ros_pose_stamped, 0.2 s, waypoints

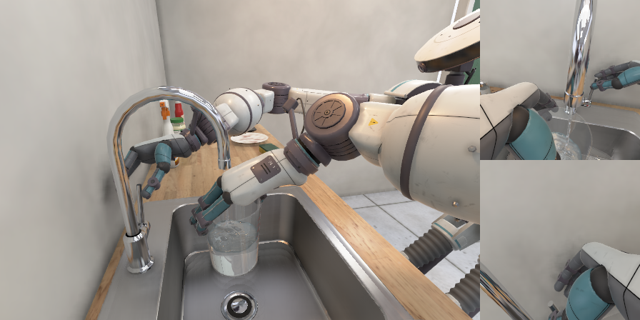R 982 51 143, 32 79 -52, 93 -37 2, 35, tips 20 28 154, 30 83 155, 6 83 155. L 782 147 122, 24 -50 -83, -91 -42 0, 119, tips 21 13 152, 29 -132 152, 5 -124 156. Camera 827 574 393, -14 -92 -36, -99 17 -3
right_pose: {position: {x: 0.9821, y: 0.0514, z: 0.1426}, orientation: {x: -0.718, y: -0.494, z: -0.409, w: 0.269}}
right_gripper: {position: 0.0347}
right_thumb: {thumb_x: 0.0200, thumb_y: 0.0277, thumb_z: 0.1539}
right_index: {index_x: 0.0301, index_y: 0.0827, index_z: 0.1548}
right_middle: {middle_x: 0.0058, middle_y: 0.0828, middle_z: 0.1545}
left_pose: {position: {x: 0.7824, y: 0.1468, z: 0.1216}, orientation: {x: 0.806, y: -0.515, z: 0.247, w: 0.155}}
left_gripper: {position: 0.1190}
left_thumb: {thumb_x: 0.0210, thumb_y: 0.0132, thumb_z: 0.1518}
left_index: {index_x: 0.0294, index_y: -0.1318, index_z: 0.1521}
left_middle: {middle_x: 0.0053, middle_y: -0.1242, middle_z: 0.1556}

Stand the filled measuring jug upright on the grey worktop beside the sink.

right_pose: {position: {x: 0.9932, y: 0.0504, z: 0.1435}, orientation: {x: -0.724, y: -0.491, z: -0.404, w: 0.268}}
right_gripper: {position: 0.0201}
right_thumb: {thumb_x: 0.0229, thumb_y: 0.0377, thumb_z: 0.1529}
right_index: {index_x: 0.0300, index_y: 0.0822, index_z: 0.1549}
right_middle: {middle_x: 0.0059, middle_y: 0.0825, middle_z: 0.1547}
left_pose: {position: {x: 0.7824, y: 0.1469, z: 0.1234}, orientation: {x: 0.806, y: -0.515, z: 0.247, w: 0.155}}
left_gripper: {position: 0.1058}
left_thumb: {thumb_x: 0.0204, thumb_y: -0.0172, thumb_z: 0.1570}
left_index: {index_x: 0.0275, index_y: -0.1120, index_z: 0.1568}
left_middle: {middle_x: 0.0083, middle_y: -0.1029, middle_z: 0.1550}
